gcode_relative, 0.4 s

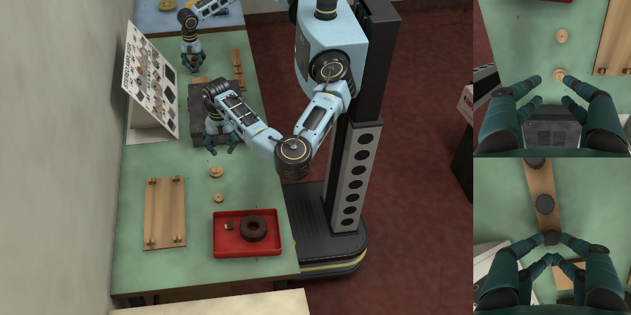R 474 -405 854, 0 0 -100, -98 18 0, 19, tips 18 -18 130, 19 17 130, -19 6 131, -19 -5 131. L 403 204 974, 0 0 -100, 100 0 0, 31, tips 19 23 131, 19 -23 131, -19 -24 131, -19 23 131. Base. Camera 428 1248 2030, -5 -68 -73, -99 11 -4

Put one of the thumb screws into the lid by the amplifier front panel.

T1 G91 G1 X0.1 Y0.8 Z9.9 A0.0 B0.0 C0.0 S4.1
T2 G91 G1 X0.0 Y0.0 Z0.0 A0.0 B0.0 C0.0 S30.8
